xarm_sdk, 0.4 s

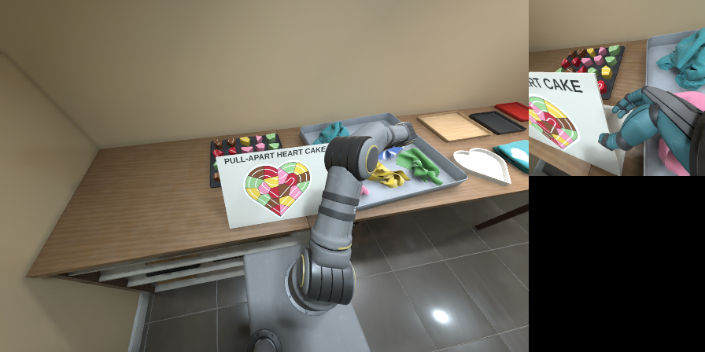R 413 -198 198, -31 79 -53, 87 0 -50, 39, tips 13 15 104, 17 66 105, 4 66 105. Base. Head -10 52. Camera 14 145 695, 61 -11 -79, -17 -98 0
arm.set_servo_cartesian([412.9, -198.1, 197.5, -136.9, -43.2, 57.4])
arm.set_gripper_position(408)
arm.move_thumb(13.1, 14.7, 104.3)
arm.move_index(17.3, 65.6, 105.1)
arm.move_middle(3.6, 66.2, 105.0)
base.move(0.0, 0.0, 0.0)
head.move(-10.1, 51.9)

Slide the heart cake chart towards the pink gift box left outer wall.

arm.set_servo_cartesian([404.7, -170.0, 181.6, -136.9, -43.1, 57.4])
arm.set_gripper_position(286)
arm.move_thumb(13.1, 23.2, 103.6)
arm.move_index(17.3, 58.0, 104.7)
arm.move_middle(3.6, 62.1, 104.4)
base.move(0.1, 0.1, 0.0)
